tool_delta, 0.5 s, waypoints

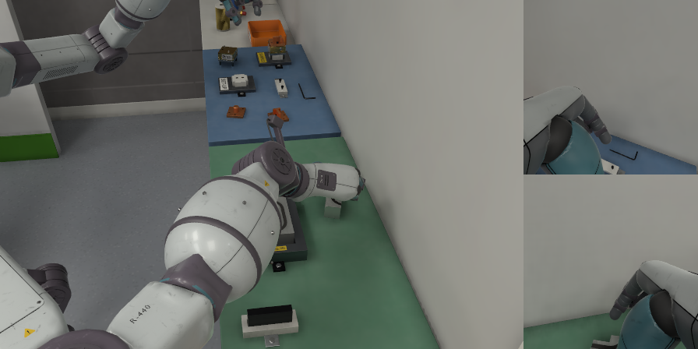R 151 646 758, 15 74 65, 98 -2 -21, 31, tips 21 22 153, 22 93 155, 9 54 92. L -41 450 1224, 38 87 -30, -67 3 -74, 34, tips 21 -21 153, 21 -95 154, 8 -55 93. Camera 718, 0 63 78, 100 0 0

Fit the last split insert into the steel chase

R494501511499500500500t500500500m500500499 L500501498500500500501t500500500i500499500m500500500
